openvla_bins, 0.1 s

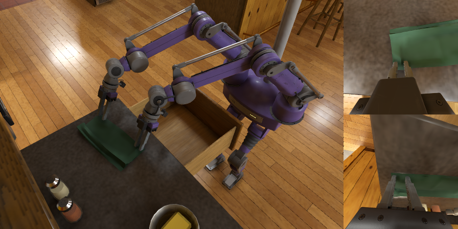R -323 4 1129, -35 84 42, 74 52 -43, 26. L -137 131 1026, -35 84 43, -74 -53 43, 17. Camera 1149, 1 -64 -77

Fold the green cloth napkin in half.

129 121 121 127 131 130 104 133 120 122 129 129 129 41
